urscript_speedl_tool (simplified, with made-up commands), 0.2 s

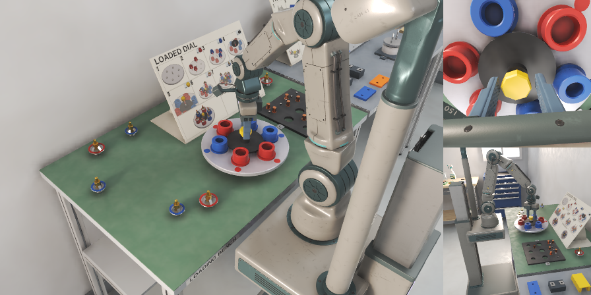R 76 783 1012, 1 100 -1, -8 1 100, 46. Base. Camera 885, 0 64 76, 100 0 0

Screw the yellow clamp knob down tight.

speedl(in_tool([-0.002, -0.001, 0.000, 0.01, 0.02, -2.00]), a=5)
rq_move(149)
set_base([0.000, 0.000, 0.00])
